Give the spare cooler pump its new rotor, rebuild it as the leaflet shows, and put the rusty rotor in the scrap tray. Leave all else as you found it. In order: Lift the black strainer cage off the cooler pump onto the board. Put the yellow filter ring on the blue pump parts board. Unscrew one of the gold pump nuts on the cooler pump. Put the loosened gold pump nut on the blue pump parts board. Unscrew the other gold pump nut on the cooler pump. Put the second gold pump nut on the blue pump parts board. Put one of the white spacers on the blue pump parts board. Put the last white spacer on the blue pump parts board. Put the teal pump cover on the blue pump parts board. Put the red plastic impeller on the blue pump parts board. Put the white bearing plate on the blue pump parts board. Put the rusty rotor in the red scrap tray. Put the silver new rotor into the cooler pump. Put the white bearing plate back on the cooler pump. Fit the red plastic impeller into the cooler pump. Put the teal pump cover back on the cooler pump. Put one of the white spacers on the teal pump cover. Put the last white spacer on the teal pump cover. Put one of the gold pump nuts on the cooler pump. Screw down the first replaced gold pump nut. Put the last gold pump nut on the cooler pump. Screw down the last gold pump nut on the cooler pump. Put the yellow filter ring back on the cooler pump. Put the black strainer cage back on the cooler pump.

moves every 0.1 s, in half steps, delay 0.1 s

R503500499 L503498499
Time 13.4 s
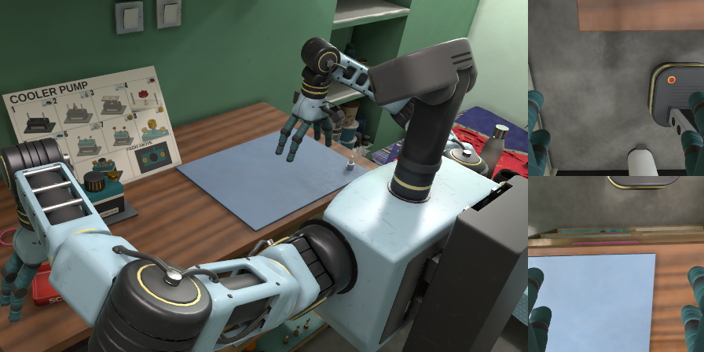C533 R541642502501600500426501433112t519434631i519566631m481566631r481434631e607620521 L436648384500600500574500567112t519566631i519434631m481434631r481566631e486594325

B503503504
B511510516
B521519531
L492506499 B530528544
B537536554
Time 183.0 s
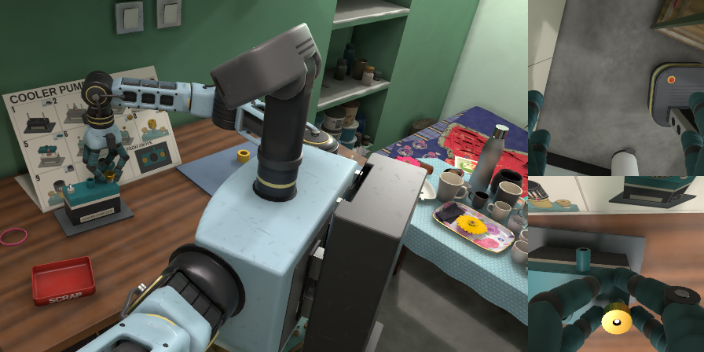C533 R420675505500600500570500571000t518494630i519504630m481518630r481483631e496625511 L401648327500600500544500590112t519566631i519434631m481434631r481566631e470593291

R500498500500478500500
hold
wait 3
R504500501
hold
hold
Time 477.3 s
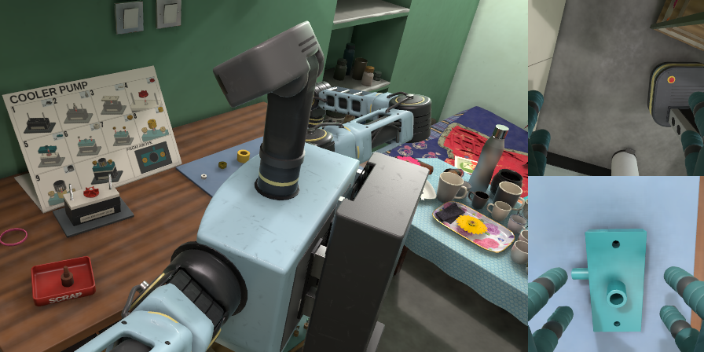C533 R551687555500600501560501420077t519453631i519546631m481547631r481454631e595614495 L401648327500600500544500590112t519566631i519434631m481434631r481566631e469593291

R502538501
R503530499
hold
R501506498
hold
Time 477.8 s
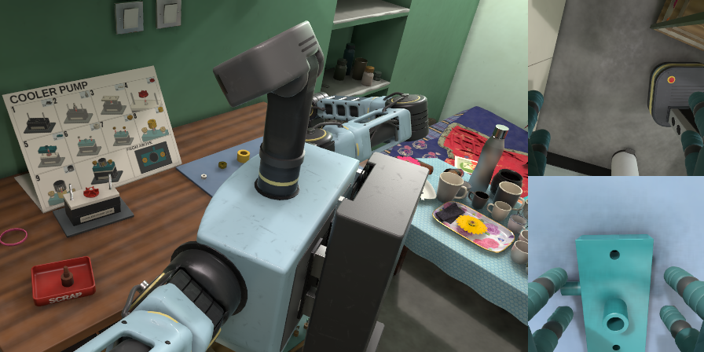C533 R551694555500600500560501420077t519453631i519546631m481547631r481454631e594614497 L401648327500600500544500590112t519566631i519434631m481434631r481566631e469593291

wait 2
R500502500
R500504500
R502506501
R503506499
R501506498
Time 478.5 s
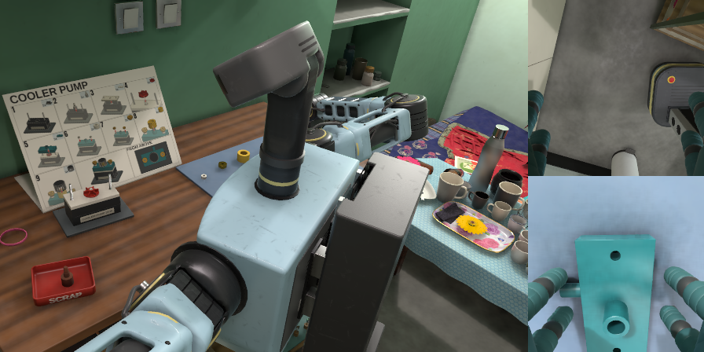C533 R551695555500600501560501420077t519453631i519546631m481547631r481454631e594614497 L401648327500600500544500590112t519566631i519434631m481434631r481566631e469593291

R500508500
R500506500
hold
hold
hold
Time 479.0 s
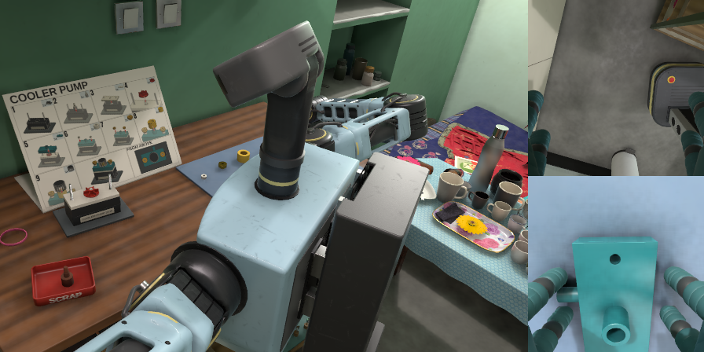C533 R551697555500600501560501420077t519453631i519546631m481547631r481454631e594615498 L401648327500600500544500590112t519566631i519434631m481434631r481566631e469593291

Rt500505500i500495500m500495500r500505500
hold
Rt500505500i500495500m500495500
Rt500505500i500495500m500495500r500505500
Rt500505500i500495500m500495500r500505500
Rt500505500i500495500m500495500r500505500
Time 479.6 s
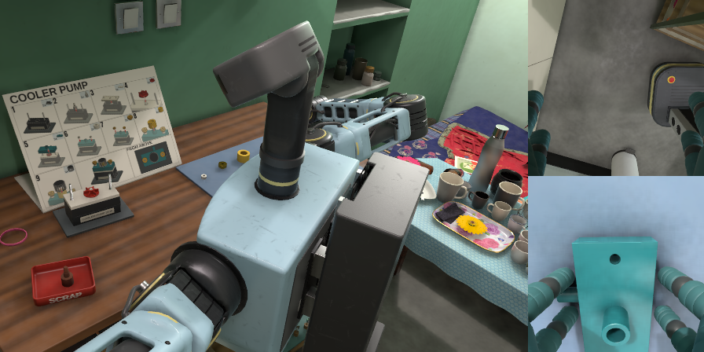C533 R551697555500600501560501420065t519460631i519541631m481541631r481460631e594615498 L401648327500600500544500590112t519566631i519434631m481434631r481566631e469593291

Rt500505500i500495500m500495500r500505500
Rt500505500i500495500m500495500r500505500
Rt500505500i500495500m500495500r500505500
Rt500501500i500499500m500499500r500501500
Rt500505499i500492499m500492499r500508499
Rt500510498i500483497m500484497r500516497
Rt500514497i500478495m500478495r500521495
hold
Ri500479496m500479496r500520496
hold
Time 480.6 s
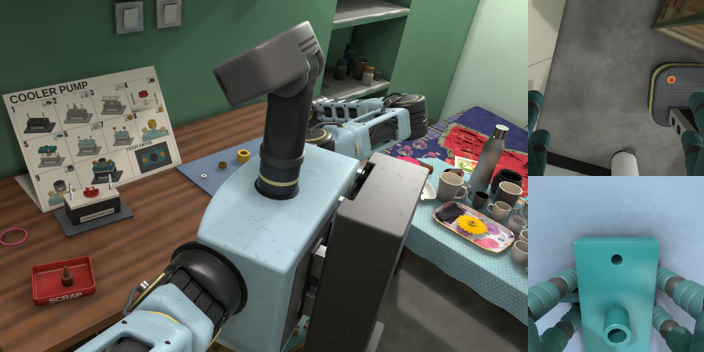C533 R551697555500600501560501420053t519467631i519535631m481535631r481466631e594615498 L401648327500600500544500590112t519566631i519434631m481434631r481566631e469593291

hold
R501478498e507504492
R499454497
R491422495
R476404489
R440408477
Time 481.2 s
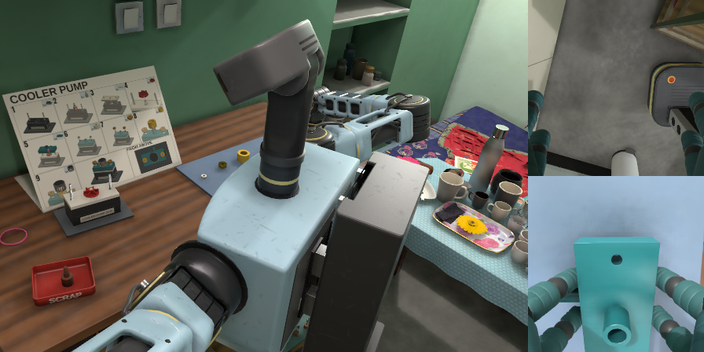C533 R550688555499600501560501420053t519467631i519535631m481535631r481466631e595614496 L402648327500600500544500590112t519566631i519434631m481434631r481566631e469593291

R406424465e481500523
R378448455e468508542
R365464450500500500500e455514554
R359472448e441516566
R360476446
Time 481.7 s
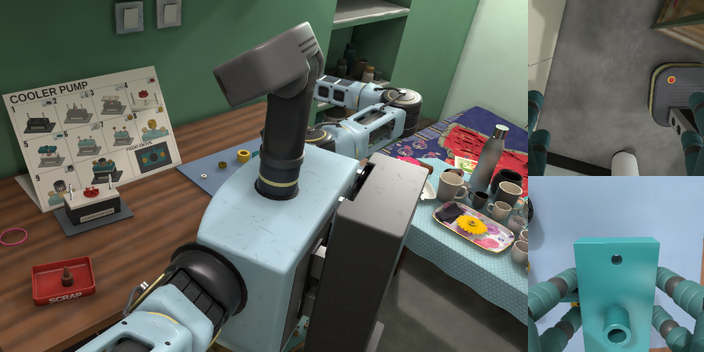C533 R527674547500600502560501420052t519467631i519535631m481535631r481466631e590614501 L401648327500600500544500590112t519566631i519434631m481434631r481566631e469593291

R360474446
R362476445
R362474447
R362476447
R362476447
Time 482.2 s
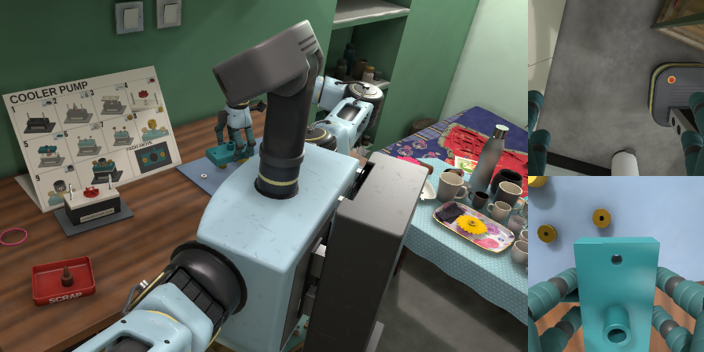C533 R498669537500600502560501420052t519467631i519535631m481535631r481466631e572619517 L401648327500600500544500590112t519566631i519434631m481434631r481566631e469593291

R362476445499498502500
R362476445
R363476443
R363480439
R366486436
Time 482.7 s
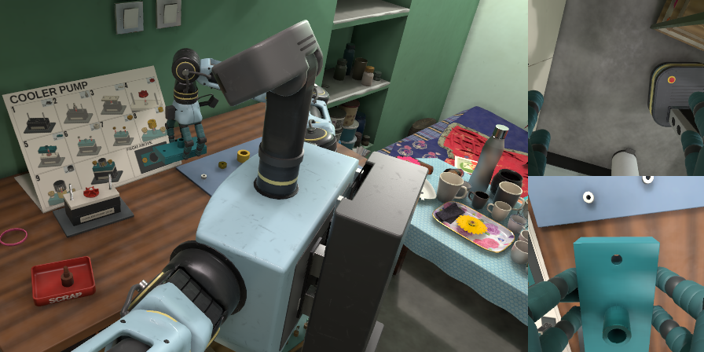C533 R464663524501600501560500420052t519467631i519535631m481535631r481466631e541625525 L401648327500600500544500590112t519566631i519434631m481434631r481566631e469593291

R368494428
R372500423
R376502420
R377502421
R384504425
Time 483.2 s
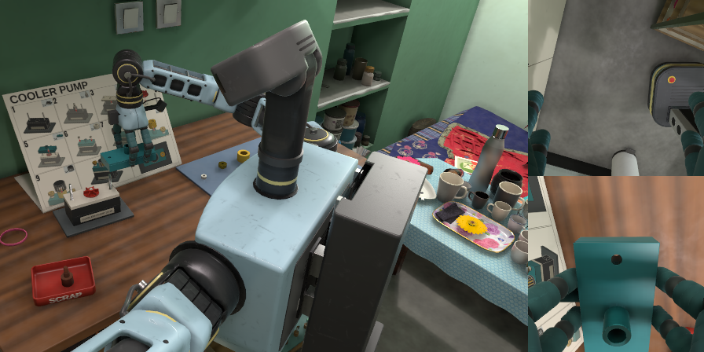C533 R434662508501600501560500420052t519467630i519535631m481535631r481466631e510627519 L401648327500600500544500590112t519566631i519434631m481434631r481566631e470593291

R397510436
R429524456
R461538478
R487532493
hold
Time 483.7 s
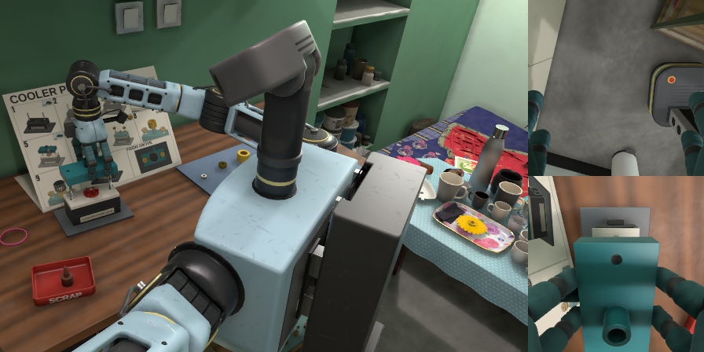C533 R416667497501600501560500420052t519467630i519535631m481535631r481466631e490626505 L401648327500600500544500590112t519566631i519434631m481434631r481566631e470593291

R503504503
hold
hold
hold
hold
R506498502
